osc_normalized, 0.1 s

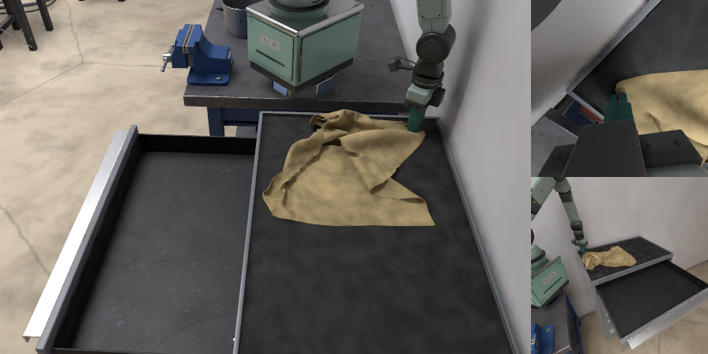R 412 -22 123, 0 0 -100, 23 -97 0, 3. Camera 885 -938 850, -55 48 -68, 67 75 0

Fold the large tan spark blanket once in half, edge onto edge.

[0.000, 0.005, 0.000, 0.000, 0.000, 0.000, 0.40]
